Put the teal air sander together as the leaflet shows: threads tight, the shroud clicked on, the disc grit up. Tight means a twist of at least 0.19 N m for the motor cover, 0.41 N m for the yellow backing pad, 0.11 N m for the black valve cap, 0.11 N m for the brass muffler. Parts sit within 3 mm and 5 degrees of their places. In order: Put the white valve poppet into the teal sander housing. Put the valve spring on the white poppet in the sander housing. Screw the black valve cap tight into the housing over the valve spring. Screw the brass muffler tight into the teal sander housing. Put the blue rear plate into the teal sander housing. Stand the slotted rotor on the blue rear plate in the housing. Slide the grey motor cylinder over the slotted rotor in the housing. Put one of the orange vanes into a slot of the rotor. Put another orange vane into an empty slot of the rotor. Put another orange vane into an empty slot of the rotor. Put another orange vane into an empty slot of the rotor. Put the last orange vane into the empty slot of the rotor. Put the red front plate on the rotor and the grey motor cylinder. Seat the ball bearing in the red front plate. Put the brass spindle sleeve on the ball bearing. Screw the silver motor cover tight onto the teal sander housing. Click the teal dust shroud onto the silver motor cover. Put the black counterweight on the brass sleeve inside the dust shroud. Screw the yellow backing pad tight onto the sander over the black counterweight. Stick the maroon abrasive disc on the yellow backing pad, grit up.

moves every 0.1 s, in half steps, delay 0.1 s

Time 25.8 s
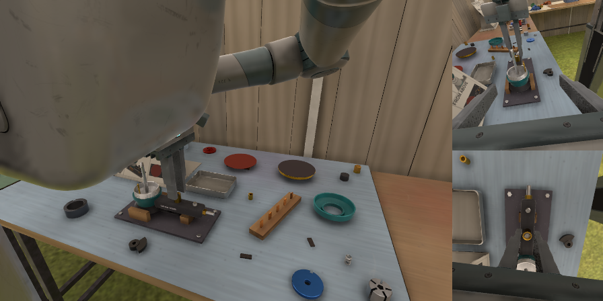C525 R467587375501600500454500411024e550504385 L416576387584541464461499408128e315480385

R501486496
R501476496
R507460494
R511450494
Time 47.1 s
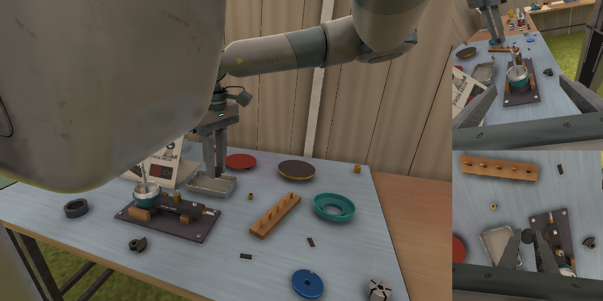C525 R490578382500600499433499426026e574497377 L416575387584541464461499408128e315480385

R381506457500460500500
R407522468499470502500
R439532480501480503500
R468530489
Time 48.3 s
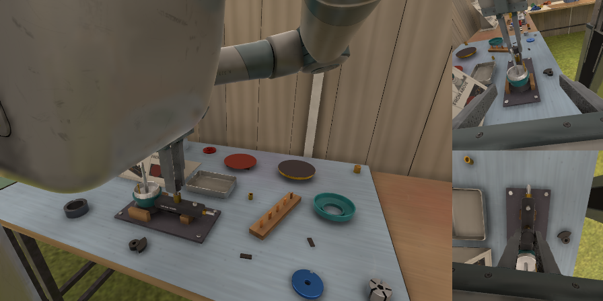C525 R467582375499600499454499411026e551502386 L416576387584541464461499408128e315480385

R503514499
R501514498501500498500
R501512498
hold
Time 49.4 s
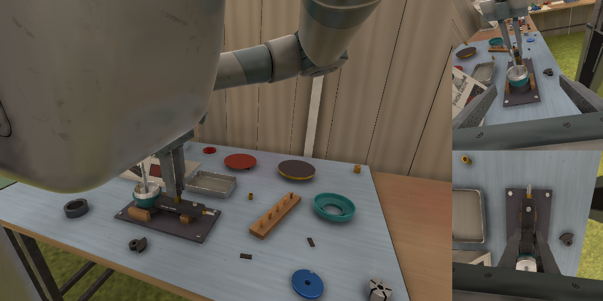C525 R467586375501600500454500411026e550504386 L416575387584541464461499408128e315480385

R501506498
R501506498
R501506496
R503506497
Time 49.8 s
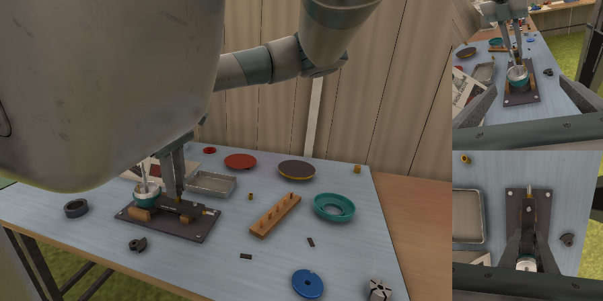C525 R467586375501600500454500411026e550505385 L416575387584541464461499408128e315480385

R503506497
R503504497
R503506497
R503508497
R501498498
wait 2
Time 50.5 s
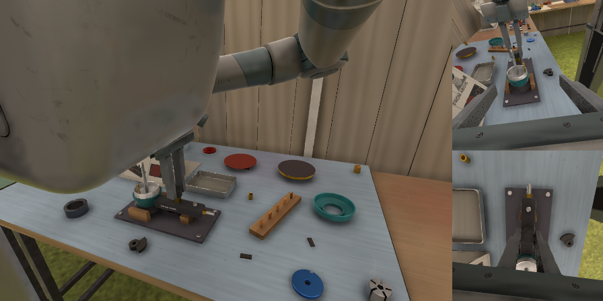C525 R467587375500600500454500411026e550505385 L416575387584541464461499408128e315480385

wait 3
R503500497500500500506
R503502497
R503504497
hold
R503506497500510500500
R503504497500530500500
R503504497500550500500
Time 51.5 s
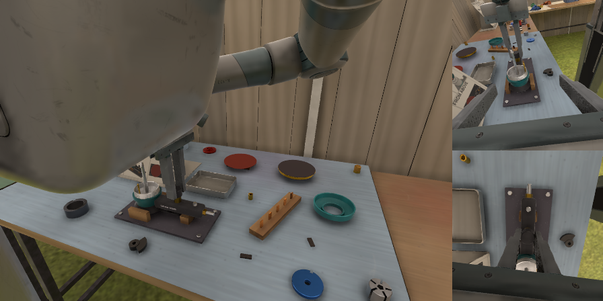C525 R467587375500600500453500412026e550505385 L416575387584541464461499408128e315480385

R503504497500564500500
R503502497500570500500
R503502497500574500500
R503502497500574500500
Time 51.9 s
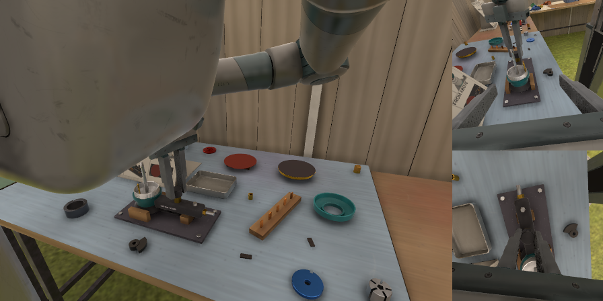C525 R467587375500600500430500428026e551509384 L416576387584541464461499408128e315480385

R503502497500574500500
R501504496500574500500
R501502496500574500500
R501502496500574500500
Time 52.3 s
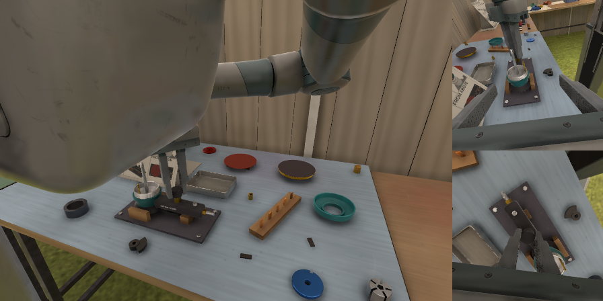C525 R467587375500600500409500459026e552514381 L416575387584541464461499408128e315480385

R501504496500574500500
R501502496500574500500
R501502496500574500500
R501504496500574500500
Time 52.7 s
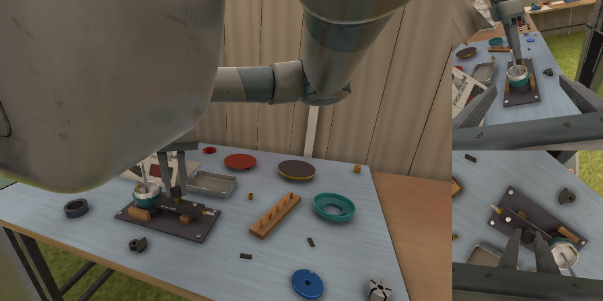C525 R467587375500600500400500497026e552519378 L416575387584541464461499408128e315480385

R501502496500574500500
R501502496500574500500
R501502496500574500500
R501504496500574500500
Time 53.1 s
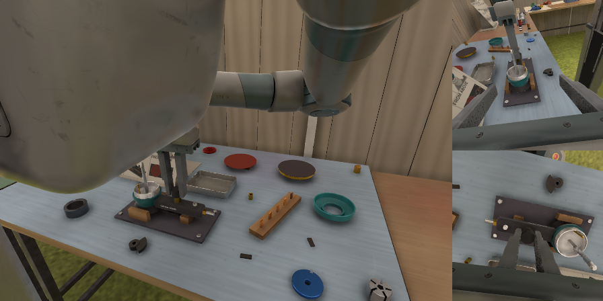C525 R467587375500600500406500534026e552524375 L416575387584541464461499408128e315480385

R501502496500574500500
R501502496501574498500
R501504496500574500500
R501502496500574500500
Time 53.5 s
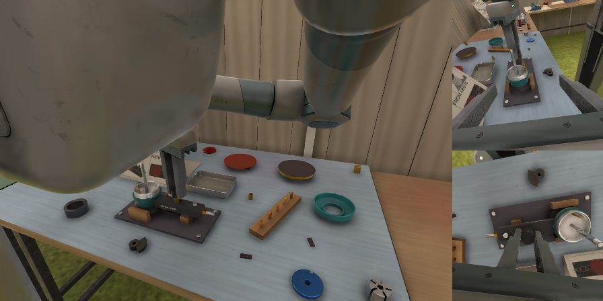C525 R467587375500600500426500567026e551530372 L416575387584541464461499408128e315480385

R501502498500574500500
R501502498500574500500
R501504498500574500500
R501502498502574501500
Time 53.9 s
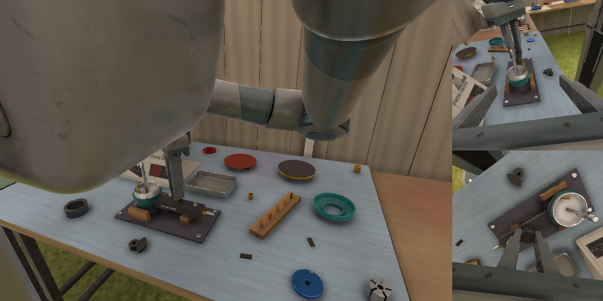C525 R467587375500600500456500590026e550535368 L416575387584541464461499408128e315480385

R501502498502574501500
R501502498502574501500
R501504498500574500500
R501502498500574500500
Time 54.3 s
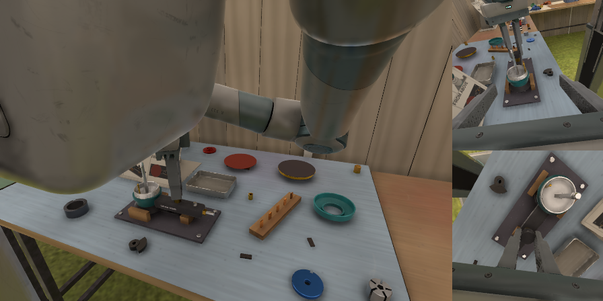C525 R468587375500600500493500600026e549541364 L416575387584541464461499408128e315480385

R501502498500574500500
R501502498502574501500
R501502498503574499500
R501502498503574499500
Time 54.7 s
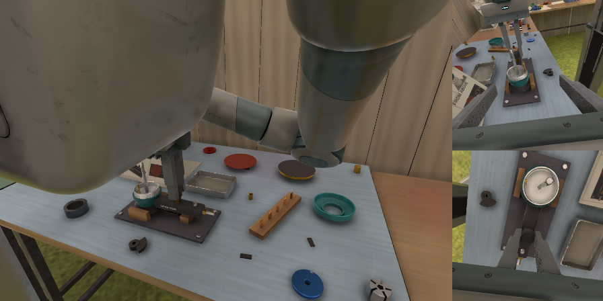C525 R468587375500600500531500595026e546546360 L416575387584541464461499408128e315480385

R501502498500574500500
R501504498502574501500
R501502498502574501500
R501502498502574501500
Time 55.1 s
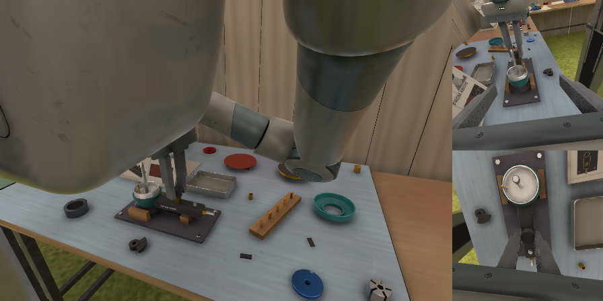C525 R468587375500600500564500576026e543551355 L416575387584541464461499408128e315480385

R501502498500574500500
R501502498500574500500
R501502498501574498500
R501504498501574498500
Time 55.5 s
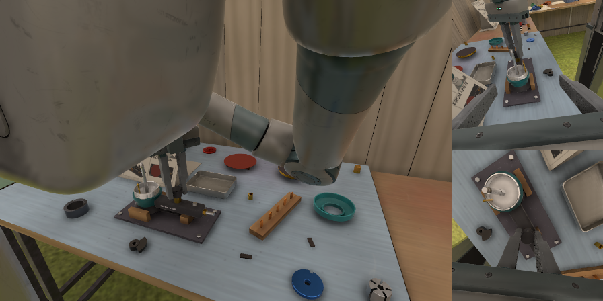C525 R468587375500600500588500547026e543552354 L416575387584541464461499408128e315481385

R501502498501574498500
R501502498500574500500
R503502499502574501500
R503502499502574501500
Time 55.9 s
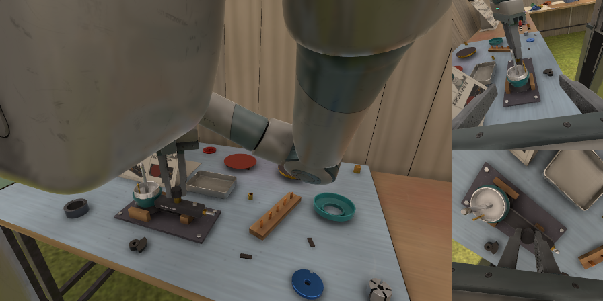C525 R467587375501600500599499510026e543551355 L416575387584541464461499408128e315481385

R503504499503574499500
R503502499501574498500
R503502499500574500500
R503502499500574500500
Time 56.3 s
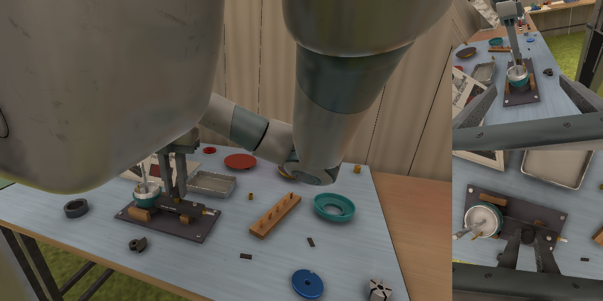C525 R467587375501600500596499472026e543552354 L416575387584541464461499408128e315480385

R503504499500574500500
R503504499501574498500
R503502499501574498500
R503502499501564498500
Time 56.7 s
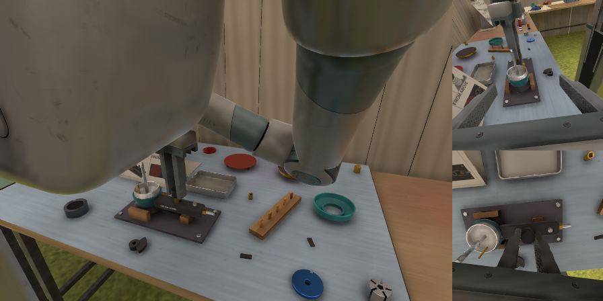C525 R467587375500600500579500438026e543552354 L416575387584541464461499408128e315480385

R503502499500544500500
hold
hold
hold
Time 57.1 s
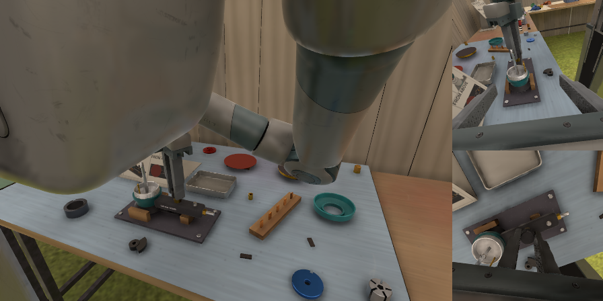C525 R467587375501600500559499419026e543551355 L416575387584541464461499408128e315481385

hold
hold
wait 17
R501498498500500500515
hold
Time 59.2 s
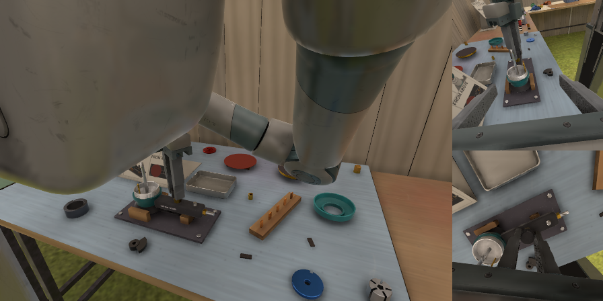C525 R467587375500600499558499419026e543551355 L416575387584541464461499408128e315480385

hold
hold
hold
hold
hold
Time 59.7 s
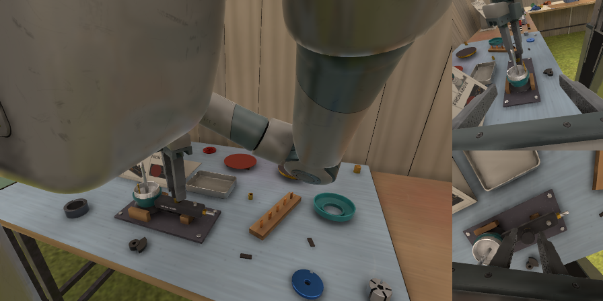C525 R467587375501600499558499419041e543551355 L416575387584541464461499408128e315480385

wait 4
R501500496500488500500
R501500496500464500500
R501500496500440500500
R501498498500422500500
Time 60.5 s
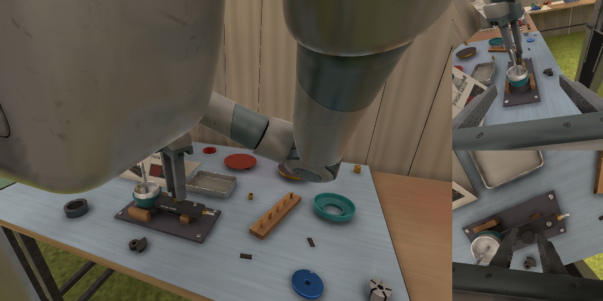C525 R467587375501600499565499424041e543551355 L416575387584541464461499408128e315480385

R503498499500416500500
R503498499499412502500
R503498497499412502500
R501498496499412502500
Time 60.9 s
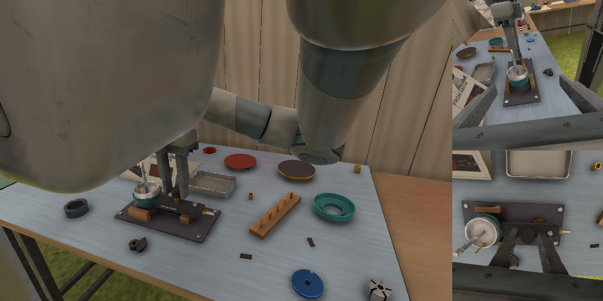C525 R467587375501600500591499459041e547544361 L416575387584541464461499408128e315480385

R501498496500412500500
R501498496500412500500
R501498498498412499500
R501498498498414499500
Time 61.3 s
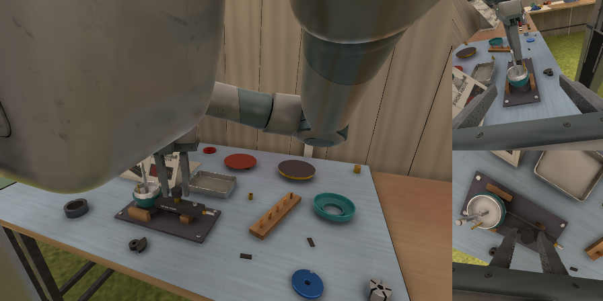C525 R467587375501600500600499505041e549537367 L416575387584541464461499408128e315480385

R501498498497414501500
R501498498499412502500
R501498498499412502500
R501498496500412500500
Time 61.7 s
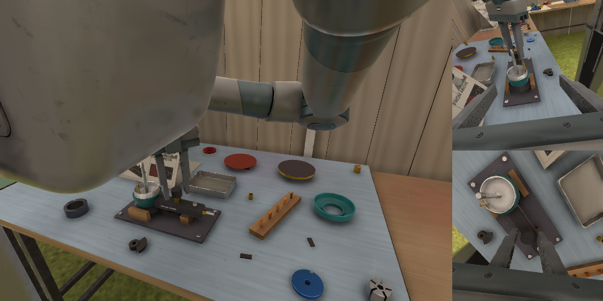C525 R467587375501600500587499549041e551530372 L416575387584541464461499408128e315480385

R501498496500412500500
R501498496500412500500
R501498496497412501500
R501498498497412501500
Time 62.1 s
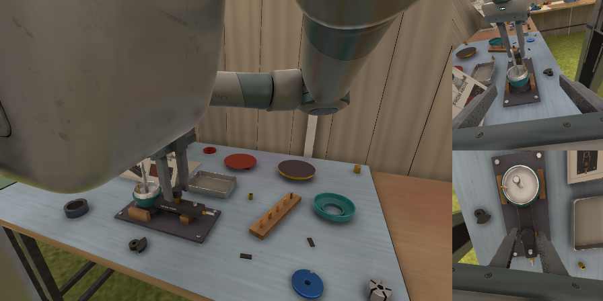C525 R467587375501600500556499583041e551523376 L416575387584541464461499408128e315480385

R503498499500412500500
R501498498500412500500
R501498498500412500500
R501498498500412500500
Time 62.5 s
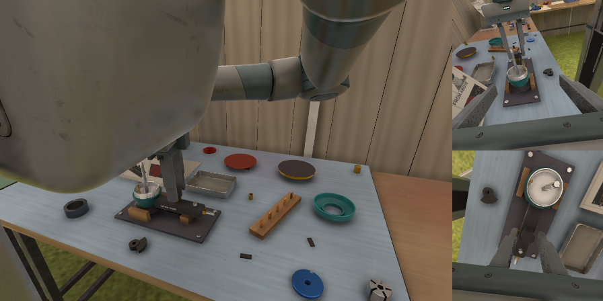C525 R467587375501600500513500599041e551516380 L416575387584541464461499408128e315480385

R501500498498412499500
R501498498498412499500
R501498498498412499500
R501498498499424502500
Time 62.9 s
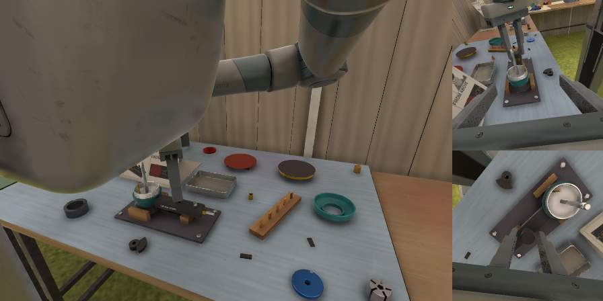C525 R467587375501600500467500594041e550510384 L416575387584541464461499408128e315480385

R501498496499448502500
R501498496
hold
hold
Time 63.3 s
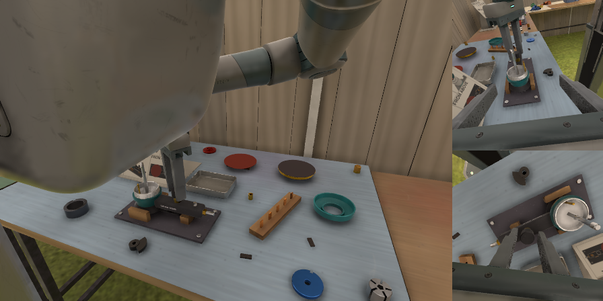C525 R467587375501600500442500582041e550505385 L416575387584541464461499408128e315480385

hold
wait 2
R501498496500500500496
hold
R501500496500500500496
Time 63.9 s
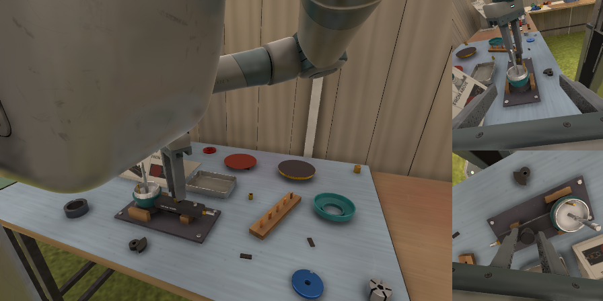C525 R467587375501600500442500581037e550505385 L416575387584541464461499408128e315480385

hold
R501500498500500500496
hold
R501498498500500500496
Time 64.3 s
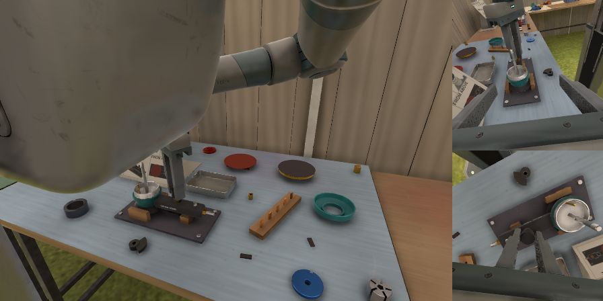C525 R467587375501600500442500581029e550505385 L416575387584541464461499408128e315480385

hold
R501498498502500501496
hold
R501498498502500501496
hold
hold
R501498498500500500500
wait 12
R501498496
hold
hold
R501498496500502500500
R501498496500512500500
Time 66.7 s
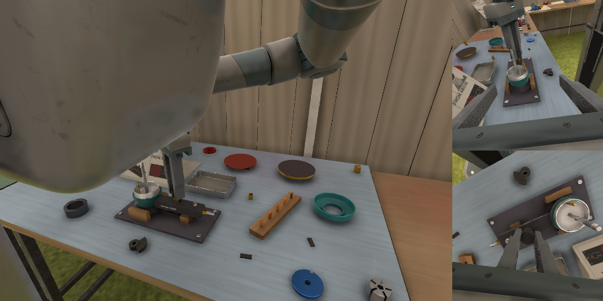C525 R467587375501600500442500581026e550505385 L416576387584541464461499408128e315480385

R501498496500526500500
R501498496500536500500
R501498496500542500500
R501498496500542500500
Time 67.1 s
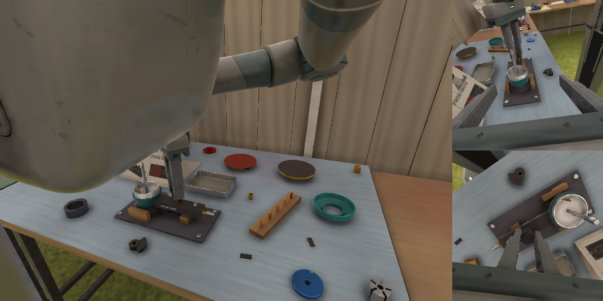C525 R467587375501600500452500588026e550506385 L416576387584541464461499408128e315480385

R501498498500544500500
R501498498500544500500
R501498498500544500500
R501498498500544500500
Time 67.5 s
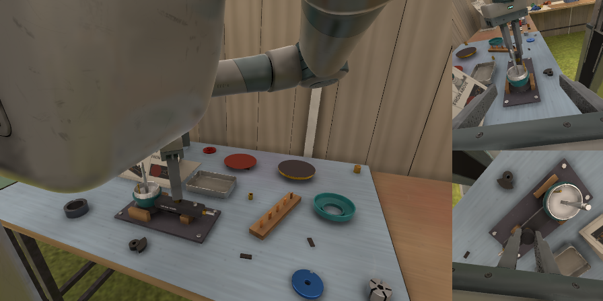C525 R467587375501600500473500596026e550510383 L416575387584541464461499408128e315480385

R501498498500544500500
R501498498500544500500
R501498498500544500500
R501498498500544500500
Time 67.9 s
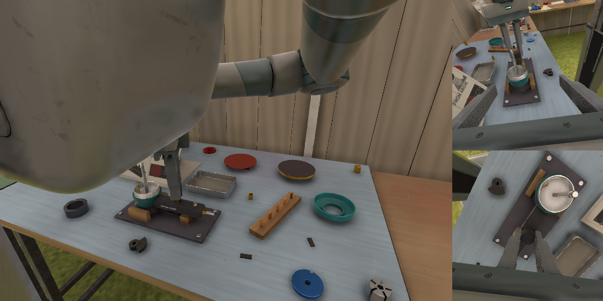C525 R467587375501600500496500600026e551513382 L416575387584541464461499408128e315480385

R501498498500544500500
R501498496500544500500
R501498496500544500500
R501498496500544500500
